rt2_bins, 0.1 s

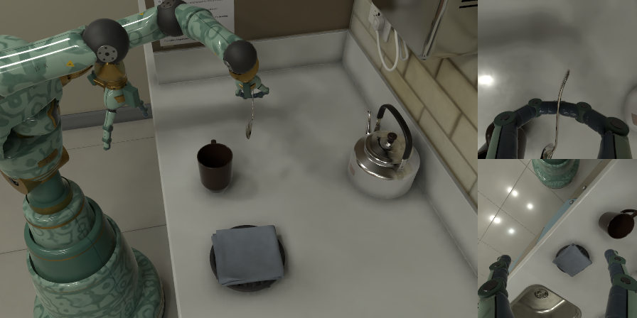R 413 -7 321, 0 0 -100, 0 100 0, 83, tips 0 -50 96, 0 49 97. L 462 338 175, -5 40 -91, 88 46 15, 0, tips 0 6 83, 0 -3 84. Camera 899 -394 868, -37 57 -73, 84 54 0

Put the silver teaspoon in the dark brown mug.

0 128 128 128 128 128 128 0 128 128 128 128 128 128 129 121 133 135 133 107 255 128 128 128 128 128 128
